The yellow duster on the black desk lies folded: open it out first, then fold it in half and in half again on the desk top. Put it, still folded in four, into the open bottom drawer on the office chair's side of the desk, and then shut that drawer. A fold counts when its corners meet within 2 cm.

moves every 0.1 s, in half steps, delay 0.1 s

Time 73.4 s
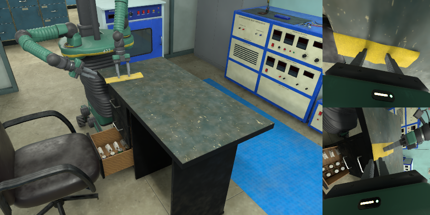C534 R393678615571557542549418530017e286621634 L436691637510596473593500536060e438562700

Le554514501
Le558518503
Le548518501
hold
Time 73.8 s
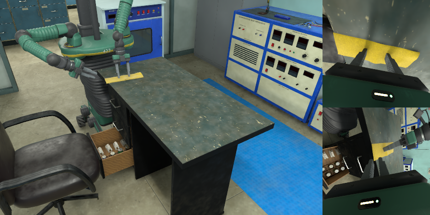C534 R393678615571557542549418530017e285621634 L436691637510596473593500536060e448565701

hold
hold
L487500501501490501500
L475500499503478500500
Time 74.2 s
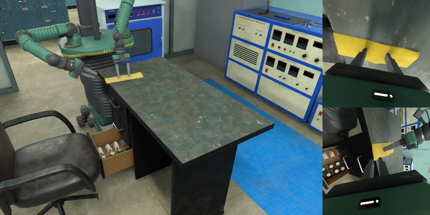C534 R393678615571557542549418530017e285621634 L435691637510596474592501538060e449566700

L470492501503478500500
L479478501501484501500
L496458504501496501500
L514442512501508501500
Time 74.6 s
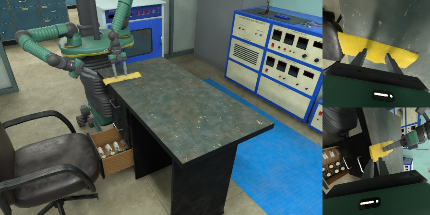C534 R393678614571557542549418529017e285621634 L431687636513596477588500548060e445564701

L535434525500524500500
L551436534500534500500e535470583
L558436538500538500500e539478587
L557442537501536501500
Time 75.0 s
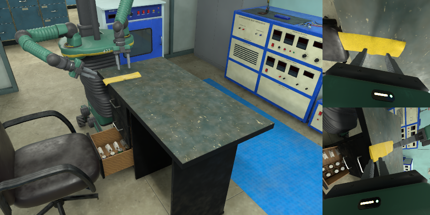C534 R393678615571557542549418529017e285621634 L440674642508596475596500529060e451558717

L536462524501524501500
L514484509500510500500
hold
hold
